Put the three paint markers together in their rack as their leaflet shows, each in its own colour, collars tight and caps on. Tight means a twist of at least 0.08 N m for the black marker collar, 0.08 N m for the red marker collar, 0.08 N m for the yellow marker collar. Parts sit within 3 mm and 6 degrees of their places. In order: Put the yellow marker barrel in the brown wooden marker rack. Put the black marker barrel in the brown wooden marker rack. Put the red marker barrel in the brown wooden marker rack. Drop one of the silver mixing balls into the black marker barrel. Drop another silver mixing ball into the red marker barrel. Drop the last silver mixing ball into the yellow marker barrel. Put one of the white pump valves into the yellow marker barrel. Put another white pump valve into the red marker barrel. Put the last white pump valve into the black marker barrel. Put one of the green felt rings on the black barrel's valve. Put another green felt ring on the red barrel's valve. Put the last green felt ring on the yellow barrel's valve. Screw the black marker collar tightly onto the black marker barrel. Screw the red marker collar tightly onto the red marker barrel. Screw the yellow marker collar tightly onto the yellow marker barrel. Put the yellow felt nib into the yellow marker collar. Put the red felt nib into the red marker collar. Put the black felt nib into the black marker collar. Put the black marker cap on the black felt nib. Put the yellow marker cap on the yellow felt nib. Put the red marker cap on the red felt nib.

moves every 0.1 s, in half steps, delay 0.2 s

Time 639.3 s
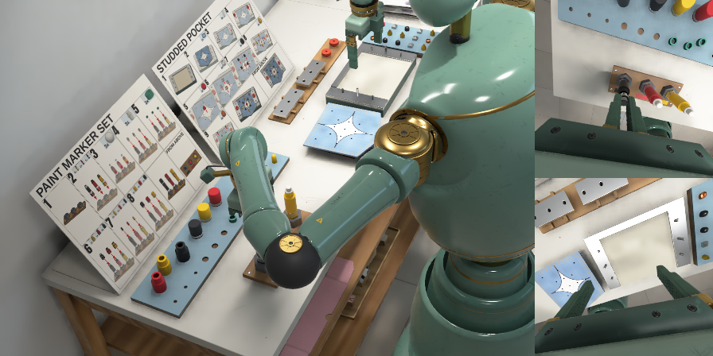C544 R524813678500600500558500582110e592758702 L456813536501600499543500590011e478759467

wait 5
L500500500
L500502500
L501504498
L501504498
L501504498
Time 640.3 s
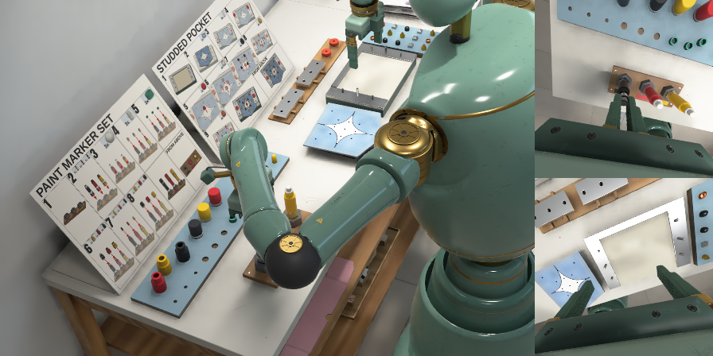C544 R524813678500600500558500582110e592758702 L456813536500600499544500590011e478759467

L500506500
L500508500
L501508498
L501506498
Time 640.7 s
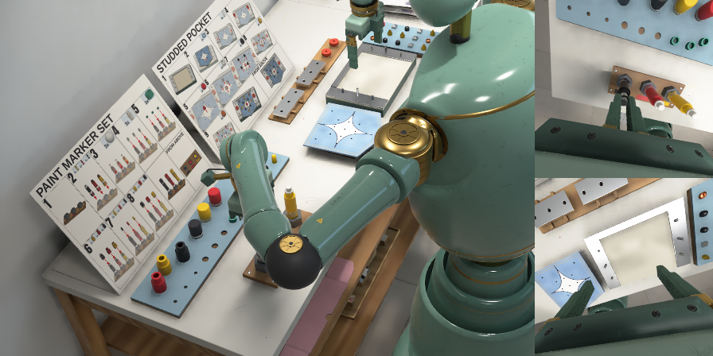C544 R524813678500600500558500582110e592758702 L455814536500600499544500590011e478759467

L500506500
L500506500
L502506501
L503504499
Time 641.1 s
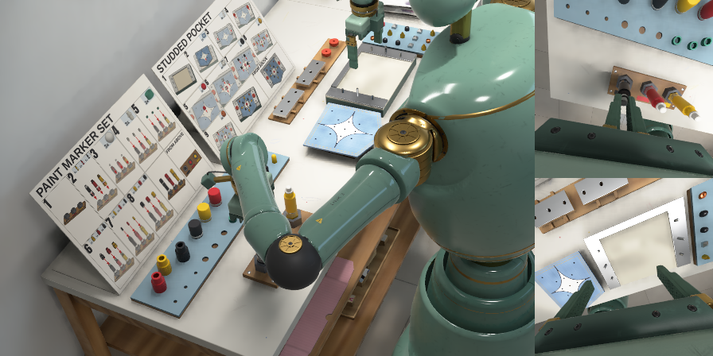C544 R524813678500600500558500582110e592758702 L455816536500600499543500590011e478759467

L501504498
hold
L500502500
hold
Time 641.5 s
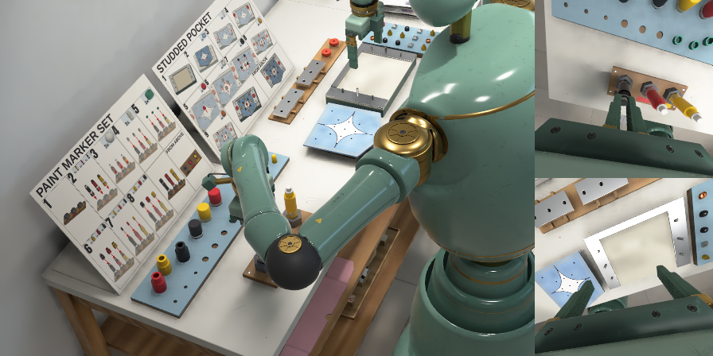C544 R524813678500600500558500582110e592758702 L455817536500600499544500590011e478759467

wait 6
L500500500500500500514
L500500500500500500511
hold
hold
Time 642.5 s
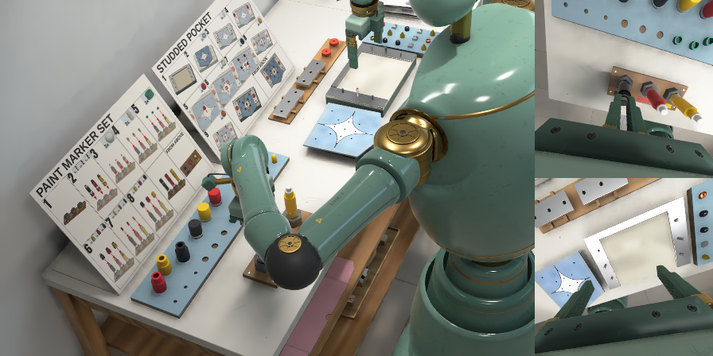C544 R524813678500600500558500582110e592758703 L455817536500600499544500590024e478759467

hold
hold
hold
hold
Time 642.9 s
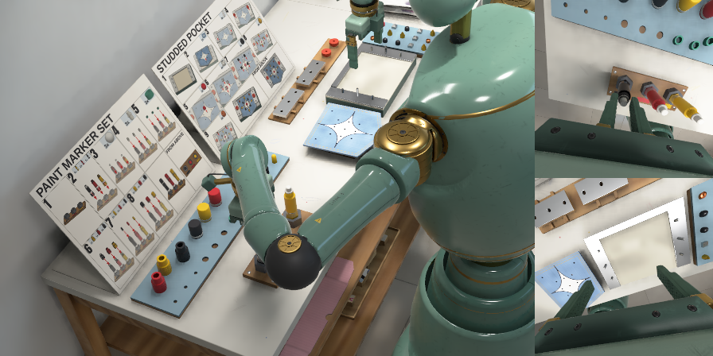C544 R524813678500600500558500582110e592758702 L455817536500600499544500590022e478759467

L501490498500500500506
L500482500
L498472508
L492466518
L479476541
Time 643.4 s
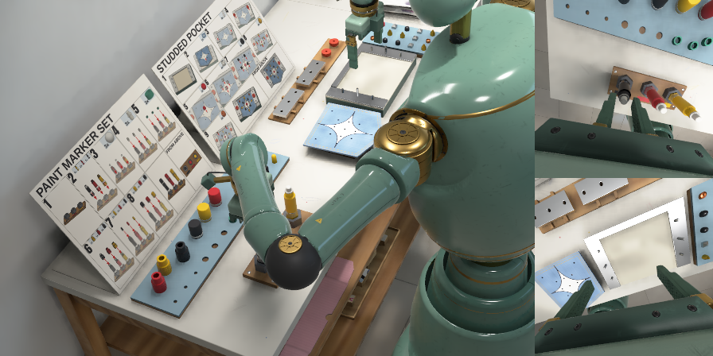C544 R524813678500600500558500582110e592758702 L455815536500600499543500590028e477759468

L466492564
L457498579e438490573
L454500585
L456504586
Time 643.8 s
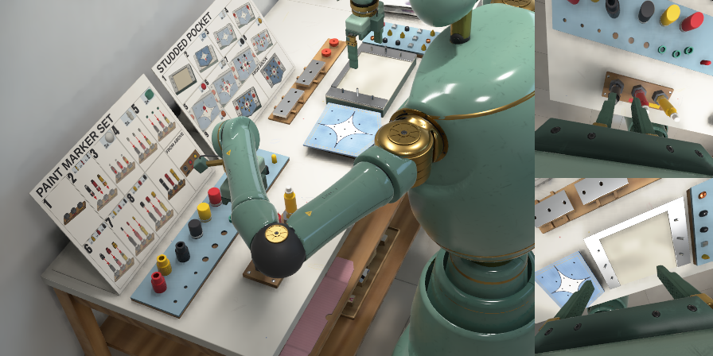C544 R524813678500600500558499582110e592758702 L450811547501600499544500590028e467758480

L459516585
L464540572
L473564556
L485576531
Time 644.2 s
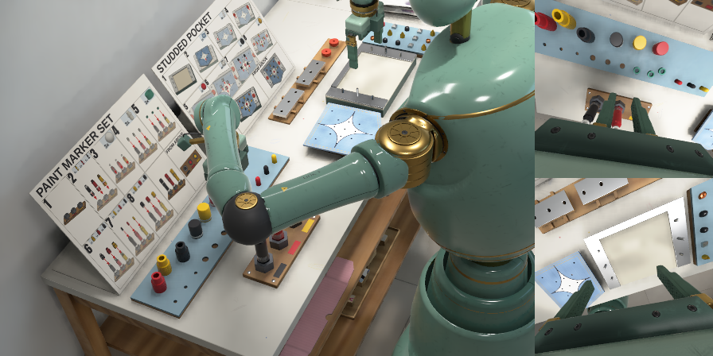C544 R524813678500600500558499582110e592758702 L440814566501600499544501590028e457758498

L494578510
L499568502
L501552498
L501538498
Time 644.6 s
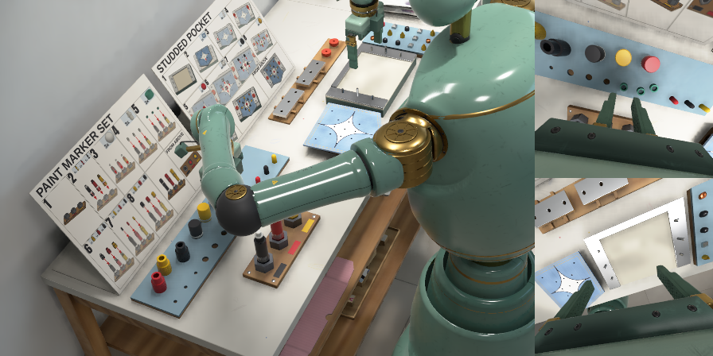C544 R524813678500600500558499582110e592758702 L437830572501600499543501590028e455766503

L501522498
L501510498
hold
hold
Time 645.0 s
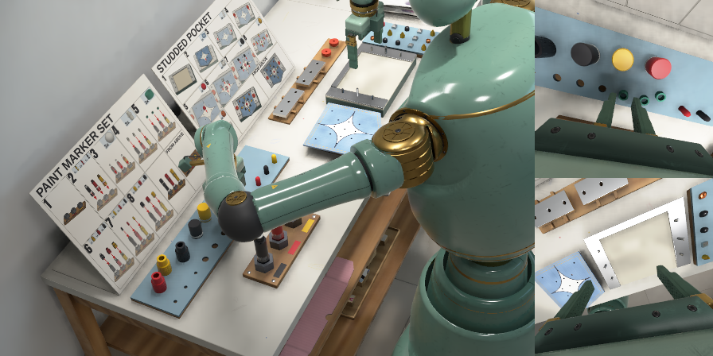C544 R524813678500600500558500582110e593758702 L437837572501600499544501590028e455768503

hold
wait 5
L501502498
L501508498
L501516498
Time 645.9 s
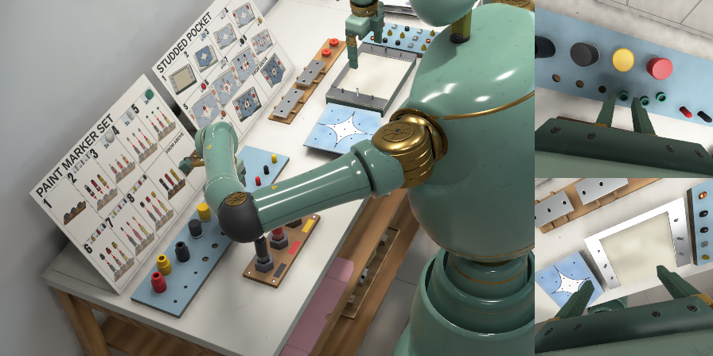C544 R524813678500600500558500582110e592758702 L437837572500600499544500590028e455768503

L503520499
L500516500
L500510500
hold
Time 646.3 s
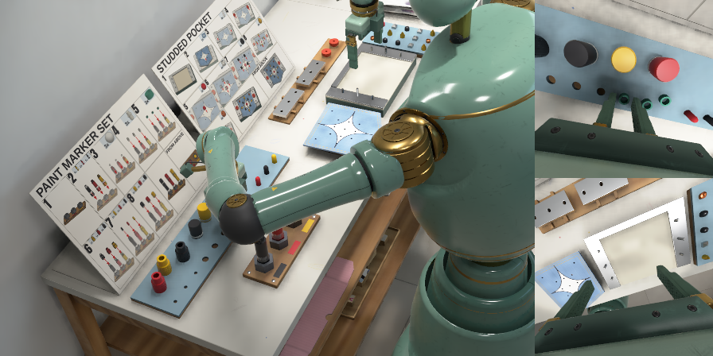C544 R524813678500600500558500582110e592758702 L437841572500600499544501590028e455770503

hold
hold
L501500498500500500472
hold
hold
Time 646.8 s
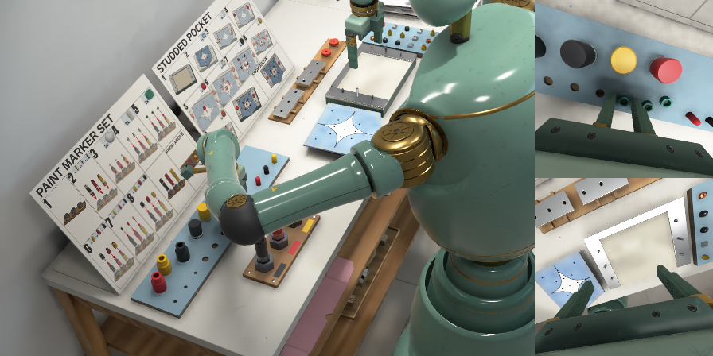C544 R524813678500600500558500582110e592758702 L437842572501600499544500590025e456771503

L500498500
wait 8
L500492500
L500484500
L501470498
